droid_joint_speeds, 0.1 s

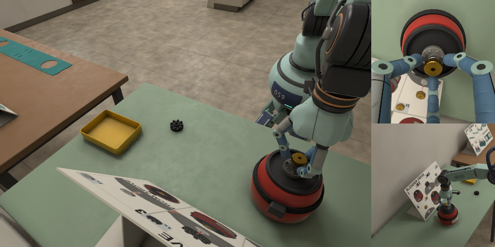R joints -33 29 75 -6 68 -73, 472 302 157, 0 0 -100, -30 95 0, 37, tips 0 -27 147, 23 13 146, -23 13 147. Torso joints 235. Camera 804 402 537, -37 -60 -71, -83 56 -4

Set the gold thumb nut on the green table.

[0.00, 0.00, 0.00, -0.01, 0.00, 2.01, 0.74, 0.000, 0.000, 0.000, 0.000, 0.000, 0.000, 0.000, 0.000, 0.000, 0.000]
